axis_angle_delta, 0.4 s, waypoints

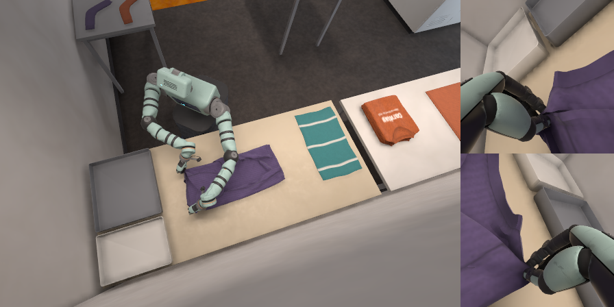R 537 172 81, 1 0 -100, 96 -28 1, 0, tips 15 36 103, 18 48 105, 3 45 104. L 718 350 81, 0 0 -100, -81 59 0, 0, tips 13 -36 103, 17 -49 105, 3 -48 105. Base. Camera 766 565 1430, -32 -12 -94, -42 91 3

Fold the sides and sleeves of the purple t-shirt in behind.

right position: 0.0 0.0 0.2; rotation: -0.23 0.47 0.85 0.1; thumb: 0.3 3.0 -1.7; index: -0.2 -2.4 -1.2; middle: 0.2 -0.8 -0.4
left position: 0.0 0.0 0.3; rotation: -0.89 -0.42 0.17 0.3; thumb: 0.4 -2.7 -1.7; index: -0.1 2.3 -1.1; middle: 0.1 1.0 -0.5
base: 0.0 0.0 0.0
